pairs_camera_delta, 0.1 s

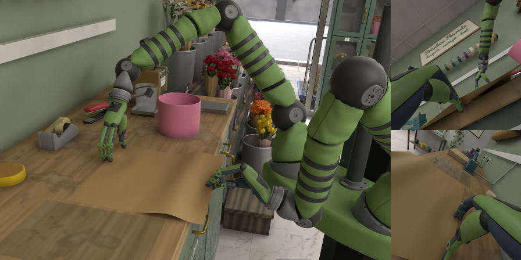R -241 63 1184, -7 93 37, -29 33 -90, 86, tips 15 -10 143, 23 91 144, 6 91 144. L 42 145 1026, -94 18 29, 27 92 29, 0, tips 16 -28 146, 15 -43 144, 6 -35 78. Camera 1426, 6 -93 -37

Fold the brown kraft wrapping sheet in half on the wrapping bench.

R: position x=+10 y=+3 z=+0 rotation rx=+0.4 ry=-0.6 rz=+1.1 grip=-1 thumb thumb_x=+0 thumb_y=+0 thumb_z=+0 index index_x=+0 index_y=-1 index_z=+0 middle middle_x=+1 middle_y=+0 middle_z=+0 | L: position x=-12 y=-40 z=-12 rotation rx=-1.7 ry=+3.5 rz=-6.1 thumb thumb_x=-1 thumb_y=-13 thumb_z=-1 index index_x=+2 index_y=+13 index_z=-7 middle middle_x=+0 middle_y=+0 middle_z=-4
